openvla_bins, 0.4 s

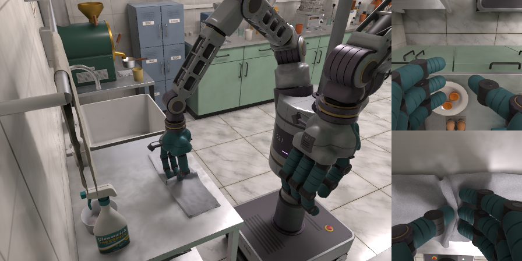R -77 190 1242, 1 86 51, -46 -45 76, 5, tips 0 -19 231, 37 16 234, 0 14 234, -37 14 234. L 317 168 749, 1 86 51, 91 -22 36, 40, tips 0 36 232, 37 -32 235, 0 -33 235, -37 -33 235. Camera 1695, 0 -86 -52

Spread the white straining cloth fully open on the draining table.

128 128 128 128 128 128 0 128 130 129 128 124 128 128 125 129 128 124 128 128 128 128 128 128 128 51 128 128 128 128 128 128 128 128 128 128 128 128
